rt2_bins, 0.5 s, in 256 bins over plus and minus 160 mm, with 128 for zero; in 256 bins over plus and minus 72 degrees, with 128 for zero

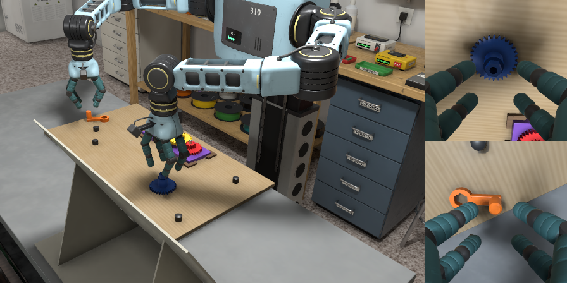R 474 -293 74, 0 0 -100, 89 -46 0, 31, tips 19 -24 131, 19 24 131, -19 24 131, -19 -24 131. L 508 128 74, 0 0 -100, 2 -100 0, 37, tips 19 27 131, 19 -27 131, -19 -26 131, -19 26 131. Base. Camera 1020 806 608, -61 -62 -49, -73 68 4

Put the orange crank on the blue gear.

0 128 128 128 128 128 128 185 128 128 128 128 128 128 128 128 128 128 128 128 119 130 116 128 128 128 171 128 128 128 128 128 128 128 128 128 128 128 128 128 128 128
